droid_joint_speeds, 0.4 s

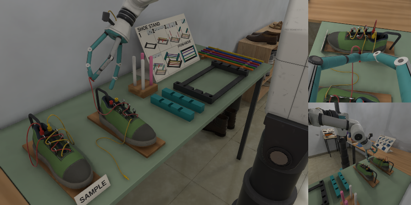R joints 91 42 -102 107 114 -38 77, 567 44 1063, 3 72 -69, 90 -32 -30, 62, tips 0 -4 199, 4 4 199, -90 51 197. Torso joints 480. Camera -10 487 1419, 51 -67 -54, -80 -61 1

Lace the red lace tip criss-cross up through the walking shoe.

[0.00, 0.00, 0.00, 0.00, 0.00, 0.00, 0.00, 0.58, 0.000, 0.008, -0.001, -0.005, -0.010, -0.005, -0.025, 0.015, -0.015, 0.000]
